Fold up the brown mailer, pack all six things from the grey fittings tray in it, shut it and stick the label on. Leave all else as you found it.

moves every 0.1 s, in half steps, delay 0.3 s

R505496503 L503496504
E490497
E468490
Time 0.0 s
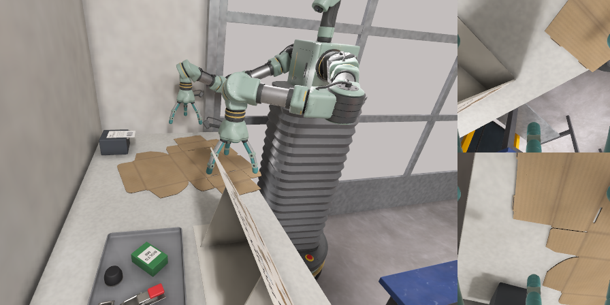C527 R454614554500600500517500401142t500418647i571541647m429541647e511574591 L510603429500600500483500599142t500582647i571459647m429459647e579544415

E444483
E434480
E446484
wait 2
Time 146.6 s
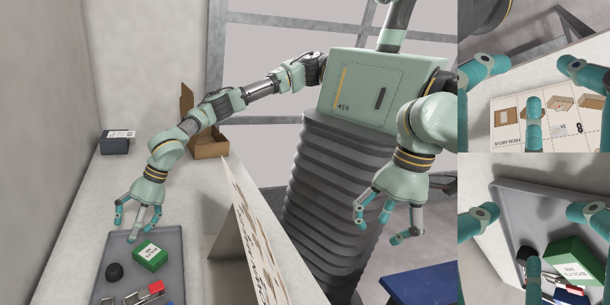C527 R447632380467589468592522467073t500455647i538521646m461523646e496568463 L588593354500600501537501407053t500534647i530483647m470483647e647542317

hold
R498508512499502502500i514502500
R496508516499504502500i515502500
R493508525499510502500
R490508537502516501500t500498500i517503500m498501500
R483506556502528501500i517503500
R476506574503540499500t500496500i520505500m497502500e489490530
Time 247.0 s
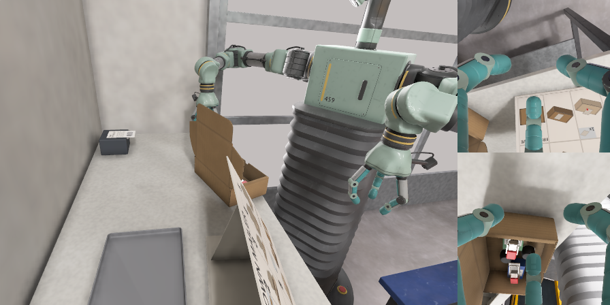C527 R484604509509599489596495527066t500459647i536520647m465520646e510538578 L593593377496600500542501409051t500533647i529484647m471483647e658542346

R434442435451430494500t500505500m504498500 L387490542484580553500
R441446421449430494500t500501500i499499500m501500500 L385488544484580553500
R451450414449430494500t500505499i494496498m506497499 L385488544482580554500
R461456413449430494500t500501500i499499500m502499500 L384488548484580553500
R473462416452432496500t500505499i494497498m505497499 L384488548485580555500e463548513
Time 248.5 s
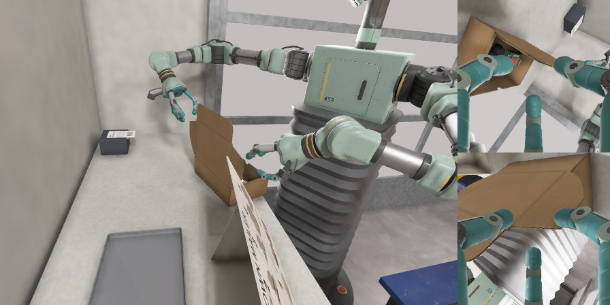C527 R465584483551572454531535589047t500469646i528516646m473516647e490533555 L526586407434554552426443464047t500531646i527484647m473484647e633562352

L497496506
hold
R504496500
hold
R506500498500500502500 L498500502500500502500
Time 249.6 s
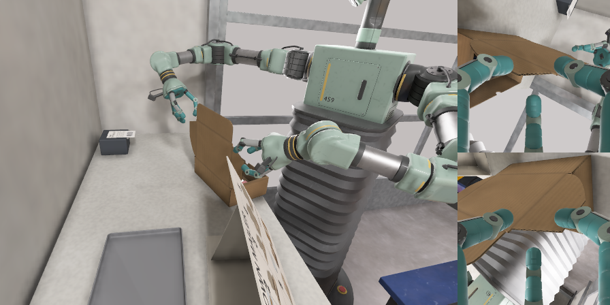C527 R467586482550573453531536588047t500469646i528516647m473516647e491533555 L518587411435549558429435475047t500531646i527484647m473484647e624564355

R517516489514520497500 L492512523498486476500
R508508495523536492500 L497504514496476456500
R502502500531550489500 L501498508495468444500
R502500504533554487500 L502498506499466436500
R507500507531556483500 L504500506508470431500
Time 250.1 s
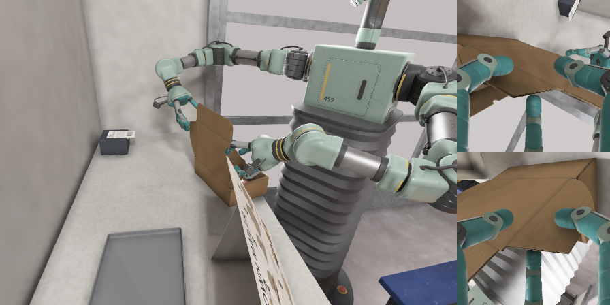C527 R471592478548574453533534588047t500469646i528516647m473516647e491534556 L513591416435551557427437474047t500531646i527484647m473484647e617565358

R513502511528556478500 L507502507518474428500
R517502511524554472500 L511504511530476429500
R521504512521552468500 L513506513537474439500
R525504512513548467500 L517506517539468457500
R527504512507544467500i499501500 L520506518534464473500i498497499
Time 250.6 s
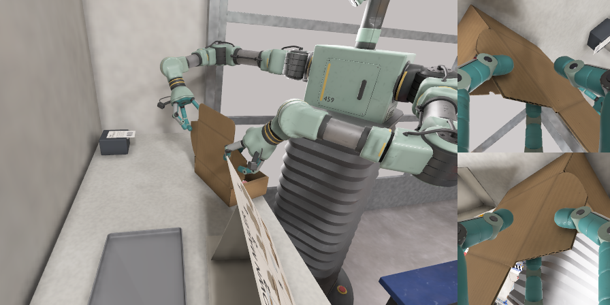C527 R471593479539580454565511575047t500469646i528516647m473516647e494534560 L513593417453575547414473456047t500531646i528485647m473484647e605551360

R529504510501542468500i498502500 L522504520531462483500i497496499m500502499
R529504508497538466500i498503500 L520504522531464491500m500503499
R527500508487534465500i497504501m500498500 L516498519538466501500i497495500
R521494506475532464500i497505501 L513494515543468510500i496494500m499504499
R518490504469528464500e520512522 L513492511544472518500
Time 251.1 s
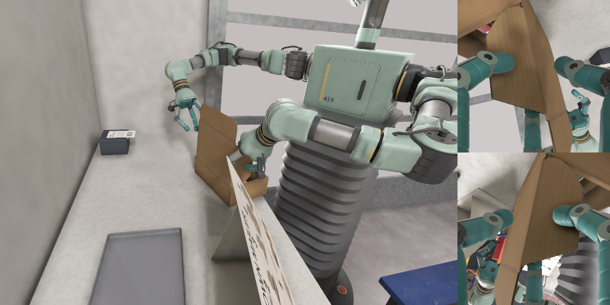C527 R475594481540575448586488549048t500469646i529513646m473517647e497535564 L516595421465575557423512437048t500531646i529487646m473482647e603554361

R516490503465524467500i496506500m501498499 L513490511542476523500i495493500
R516492503463522469500 L511492509542478525500m502504499
R512492501461520471500i496506500 L507492507542480527500
R510494501460518473500i497506500m504497498 L505494508541482529500i496495501m505504499
R510494499460518475500m506496498 L505496508539482529500i496495501m506505498
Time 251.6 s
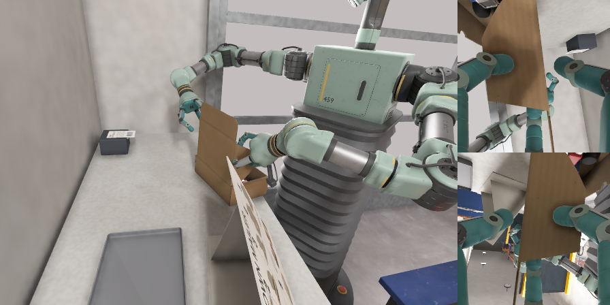C527 R479594482544556429590472534049t500469646i528514647m471517647e501536570 L518594424449556566437527428050t500531646i529485646m470483647e614569361

R510496495462518475500i498505500m503499499 L503498510536482527500m503501499
R509498493466520475500m500501500 L499500510536482525500i497498500m500498500
R507500491466518475500i499502500m499501501e475504470 L497502508536482525500i498499500
R503502494470516476500m499501501 L497504506532486521500m499498501
R495502492482504479500i500501500 L496504498527496512500i499500500
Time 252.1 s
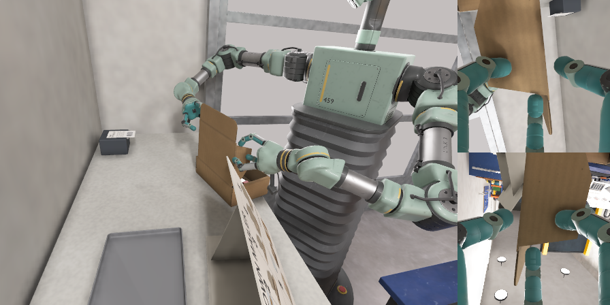C527 R481592481541526413588464531046t500469646i526518647m474514646e502538570 L518592426433526569440536428047t500531646i526481647m473487646e626588367

R496504496489492485500i501500500 L498506496518508504500
R506506503486480499500 L508508505505520514500i501501500
R523510512475472514500i501499501 L519512516494528529500
R536514517468468527500i502499501 L528514526487532541500i503501501
R540518519464466531500i503498501 L533516529484534546500i504501501
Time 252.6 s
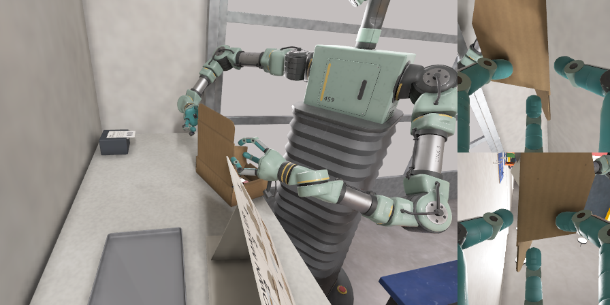C527 R480592480537504407584456532047t500469646i525519646m473516647e497539564 L517593426427504568440544433047t500531646i524482647m472484647e630600378

R540520517465464535500i504498501 L533518529482536546500i505501501
R540522517467464535500i504499501 L533520529480536544500i505501501
R537522515469462537500i504499501 L531524530475538542500i505501501
R537526513471462539500i504499501 L529526530473538542500
R537528511471464541500t500499501 L527528530471536541500
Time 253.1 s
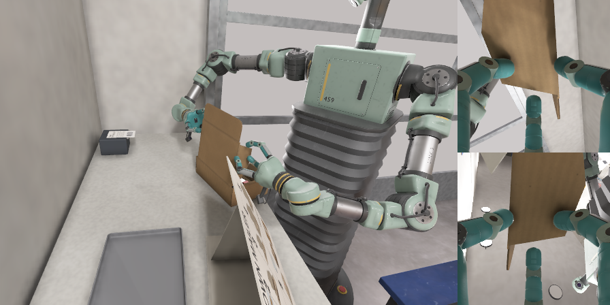C527 R486596483556494418580478556046t500469646i525516646m473516647e491544555 L522596430443494582419523446046t500532647i525484646m472484647e626603383

R537530511473470540500 L526530526471530539500
R533530515475480540500 L526532524471520537500
R531532515475488538500 L526534522471510537500
R529534516475494538500i502498500 L526536520471504537500
R525532514477498536500 L523534516475502534500
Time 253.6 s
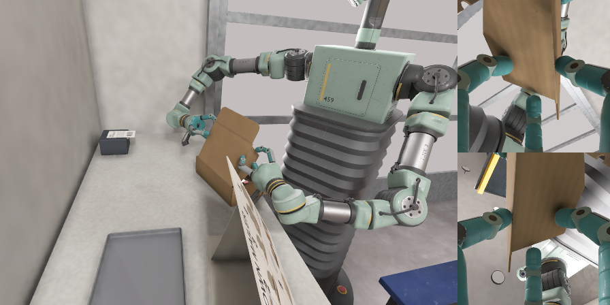C527 R493601486575497434565511575048t500467647i528516647m473516647e488548547 L528601435466496594407489466048t500532647i528484647m472484647e619600382

R517522509484500525500t500501500 L515524511482502524500
Li502502500
Rt500502500
L502500502
R504498500i501498500 Lt500498500
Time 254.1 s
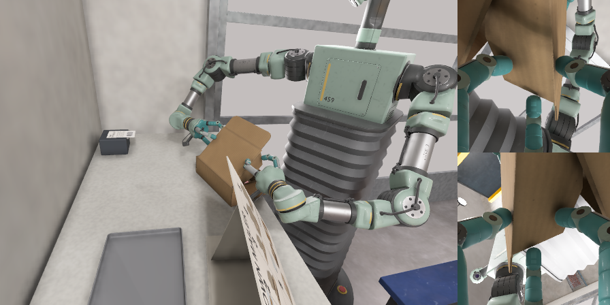C527 R498608490578506438556538574049t500467647i528516647m473516647e489549549 L533608438471505595411462475049t500532647i528484647m472484647e620600382

Rt500500499i502499500m499501500
R510490501506492496500t500495499i506501500m496503500
R516480505515482491500i506502500 Li501501500
R523472506523472486500t500495500i506503500
R525466508527468486500t500498500m498501500 Lt500500499i502500500m499500499
R521472508521474486500t500497500i504503500m497501500 L515490483t500509499i510496500m491495499
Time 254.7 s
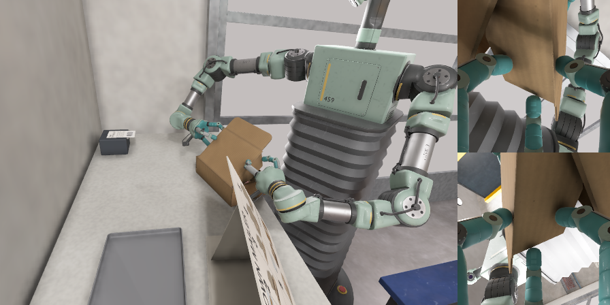C527 R498609490579507438554540574050t500467647i530516646m472517647e489549549 L533609439471506595412460476049t500532647i528484647m472484647e620600382

R517482507 L531480459t500519499i518491500m485491500
R513492507501496494500t500496500i504504500m496502500 L532448449492506503500t500520499i520489499m487493500
R513498507 L523412458483514507500t500510500
R511500507496502498500t500495500i505504500m495503500 L502380482471522510500t500501501i502498500
R511500507496502498500i503503500m497502500 L485368507467524511500i496501500
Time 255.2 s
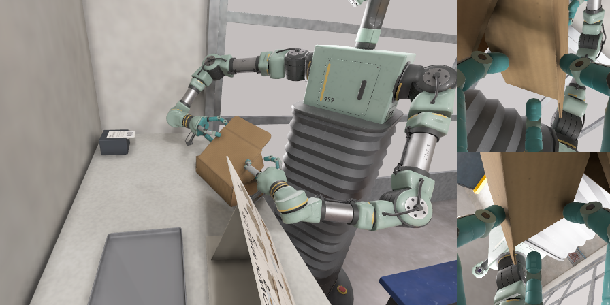C527 R501604492589507454543523587064t500460646i537520646m467519647e488547547 L534608436471506595412460476065t500541646i535481647m466480646e622600380

R509502507496504498500t500494500i505503500m495503500 L461384541465526511500t500498500
R509500507 L442414573465526511500i496501500
R509500507498504498500t500493500i504502500m495503500 L432454596463526511500
R508500505498504498500i501500500 L431486606463526511500
R508500505498504498500t500493500i502501500m495503500 L438508599467524509500
